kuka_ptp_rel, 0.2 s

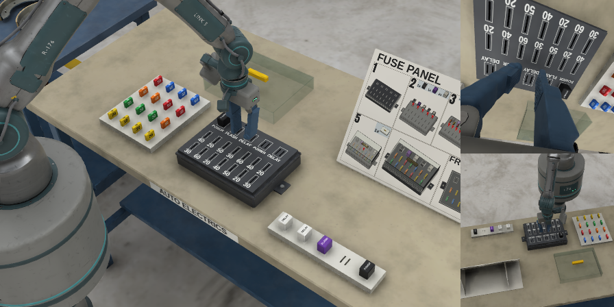R joints 35 42 105 2 34 -26, 473 -302 106, 0 2 -100, 18 98 2, 29. Torso joints 305. Base. Camera -552 -984 1221, 59 41 -70, 50 -86 -8

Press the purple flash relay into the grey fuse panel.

PTP_REL {A1 4.66, A2 0.54, A3 -1.12, A4 -0.15, A5 0.65, A6 -4.52}
GRIP(31.9)
